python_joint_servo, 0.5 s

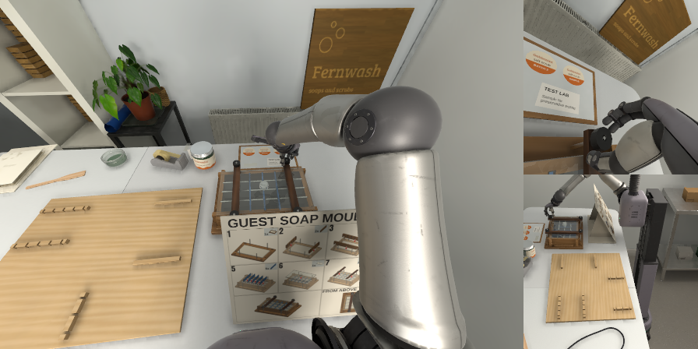R joints 135 4 16 88 111 45 -81, 595 -149 103, -1 -1 -100, 73 -68 0, 37, tips 13 14 104, 20 64 105, 5 64 105, -8 34 54. Torso joints 843. Base. Head -6 49. Camera 129 -8 563, 66 -6 -75, -10 -100 0
arm.servo_j([2.364, 0.063, 0.280, 1.539, 1.943, 0.782, -1.415])
arm.gripper.move(0.037)
arm.move_thumb(0.013, 0.014, 0.104)
arm.move_index(0.020, 0.064, 0.105)
arm.move_middle(0.005, 0.064, 0.105)
arm.move_ring(-0.008, 0.034, 0.054)
torso.move(0.843)
base.move(0.000, 0.000, 0.000)
head.move(-0.098, 0.850)

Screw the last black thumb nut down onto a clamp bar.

arm.servo_j([2.335, 0.540, 0.475, 1.650, 1.796, 0.442, -2.425])
arm.move_thumb(0.013, 0.015, 0.104)
arm.move_ring(-0.008, 0.034, 0.055)
